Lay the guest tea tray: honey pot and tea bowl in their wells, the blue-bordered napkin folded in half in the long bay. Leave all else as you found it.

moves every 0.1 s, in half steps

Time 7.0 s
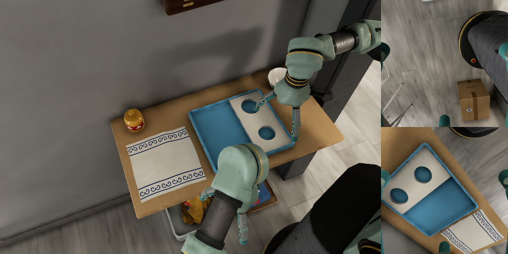C557 R561689377500600500424500434142t500418647i571541647m429541647e624644404 L519691308500600500575500566142t500582647i571459647m429459647e496658248

R504498499 L504498499
R511498502500504500500
R527496504500512500500
R550494513500522500500 L503496501
R574492520500532500500
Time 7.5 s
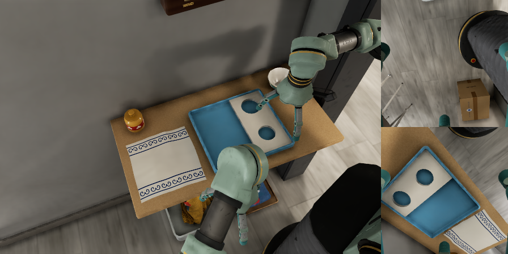C557 R563689377500600500422500437142t500418647i571541647m429541647e627645405 L519691308501600500575500566142t500582647i571459647m429459647e496658248

R590490527500540500500
R599490528500544500500
R598490526500544500500
R598492526500544500500
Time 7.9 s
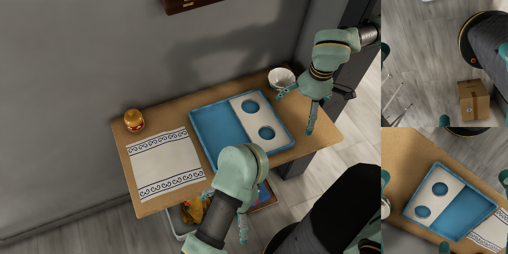C557 R579687382500600500409500458142t500418647i571541647m429541647e640646411 L519691308500600500575500566142t500582647i571459647m429459647e496658248

R597492524500544500500
R597492524500544500500
R599492522500544500500 L504498499
R597492522500544500500
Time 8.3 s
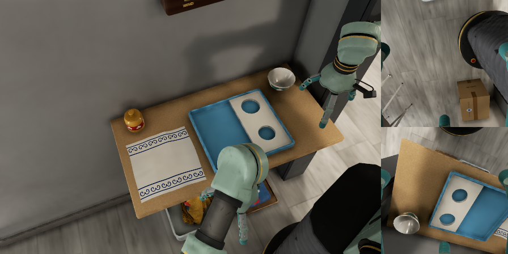C557 R594686386499600500402499482142t500418647i571541647m429541647e655648415 L519691308501600500575500566142t500582647i571459647m429459647e496658248

R597494522499544498500
R598494526499544498500
R589492523499540498500
R574492520500532500500
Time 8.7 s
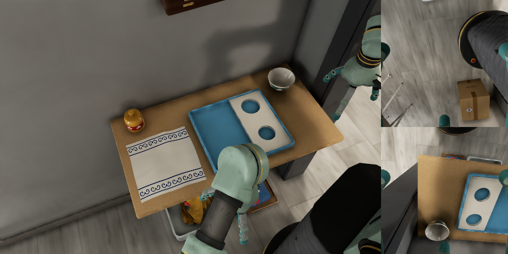C557 R610686390500600500400500507142t500418647i571541647m429541647e671650416 L519691308500600500575500566142t500582647i571459647m429459647e496658248

R550492513500522500500
hold
hold
hold
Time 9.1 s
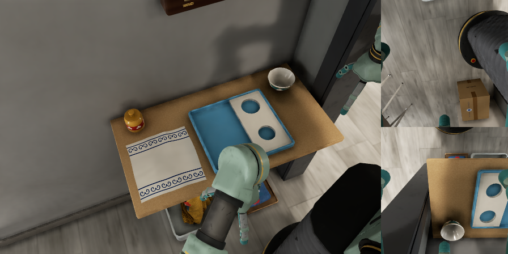C557 R616685392500600500401500516142t500418647i571541647m429541647e677651416 L519691308500600500575500566142t500582647i571459647m429459647e496658248

hold
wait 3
R503496497
hold
hold
